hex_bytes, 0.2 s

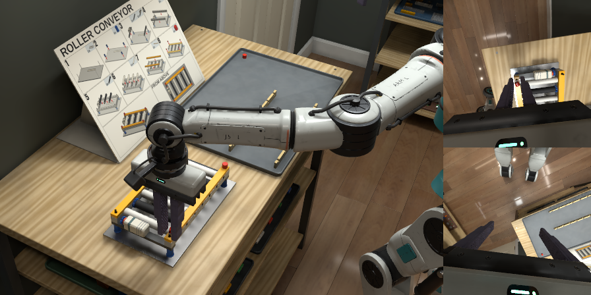R 446 629 1385, 0 100 0, -86 0 -51, 128. L -65 833 738, 0 100 0, -89 0 46, 19. Base. Camera 1732, 3 64 76, 100 -4 0

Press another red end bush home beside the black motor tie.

80080080080080080000080D80578A800800800DA0800800800
